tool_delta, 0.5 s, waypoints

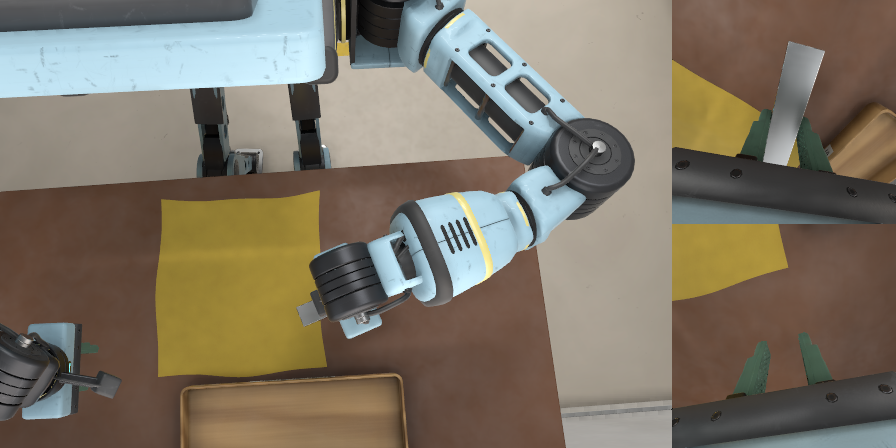R -354 812 -35, 0 100 0, 4 0 -100, 34. L 12 812 61, 0 100 0, 39 -1 -92, 30. Base. Camera 893, 0 98 20, 100 0 0

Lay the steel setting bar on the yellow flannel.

R500500500 L383453516500500529470 B500500500
